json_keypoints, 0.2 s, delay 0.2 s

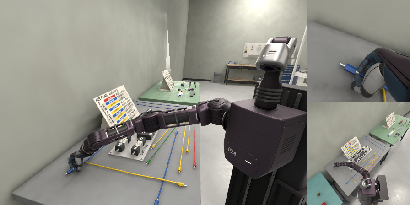R 674 -411 -3, 26 17 -95, 55 -83 0, 0, tips 15 28 90, 16 46 91, 5 36 62, -8 34 55, -18 33 50. Base. Camera 588 281 541, -40 -86 -31, -91 42 2
{"arm": {"points": [643.2, -431.9, 110.9, 668.8, -402.8, -3.1, 679.9, -419.7, -3.2], "thumb": [14.8, 28.3, 89.6], "index": [15.7, 45.7, 91.0], "middle": [5.5, 36.5, 61.8], "ring": [-8.0, 34.1, 54.8], "little": [-18.2, 33.2, 49.6]}, "base": [0.0, 0.0, 0.000]}

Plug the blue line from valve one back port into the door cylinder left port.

{"arm": {"points": [643.3, -431.9, 109.7, 668.9, -402.8, -4.3, 679.9, -419.5, -4.4], "thumb": [15.8, 38.4, 85.7], "index": [17.7, 36.8, 86.2], "middle": [5.5, 36.5, 57.6], "ring": [-8.0, 34.1, 50.6], "little": [-17.6, 33.2, 45.9]}}
